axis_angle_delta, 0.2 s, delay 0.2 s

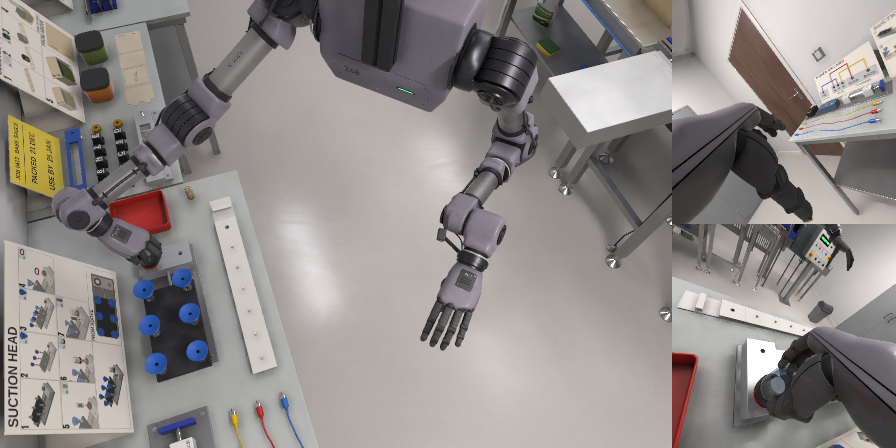R 513 -420 97, 0 0 -100, -21 98 0, 43, tips 15 18 124, 23 75 125, 5 75 126, -11 40 66, -27 37 59. L 399 300 221, 50 0 -87, -87 0 -50, 96, tips 15 12 123, 26 -105 124, 5 -106 125, -16 -106 122, -40 -102 103. Base. Camera 847 281 1306, -45 -22 -87, -46 89 1

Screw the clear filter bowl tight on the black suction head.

right position: 0.0 -0.1 0.0; rotation: 0.00 0.00 -1.00 10.9; gripper: 2.4; thumb: 0.0 0.2 0.0; index: 0.0 -0.5 0.0; middle: 0.0 -0.5 0.0; ring: 0.0 0.0 0.0; little: 0.0 0.0 0.0
base: 0.0 0.0 0.0
